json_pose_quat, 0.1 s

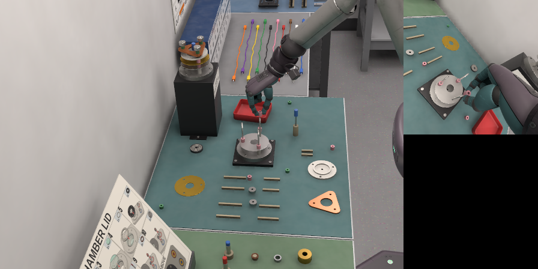R 556 -87 149, 0 0 -100, 92 39 0, 1, tips 15 35 125, 16 57 125, 7 45 63, -10 43 56, -22 42 51. Base. Camera 308 1378 1180, 23 -77 -60, -97 -23 -8
{"arm": {"position": [0.556, -0.087, 0.149], "rotation": [0.002, -0.553, -0.833, 0.001], "gripper": 0.001, "thumb": [0.015, 0.035, 0.125], "index": [0.016, 0.057, 0.125], "middle": [0.007, 0.045, 0.063], "ring": [-0.010, 0.043, 0.056], "little": [-0.022, 0.042, 0.051]}, "base": [0.000, 0.000, 0.000]}

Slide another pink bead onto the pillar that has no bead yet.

{"arm": {"position": [0.557, -0.087, 0.145], "thumb": [0.017, 0.047, 0.121], "index": [0.018, 0.047, 0.122], "little": [-0.021, 0.042, 0.051]}}
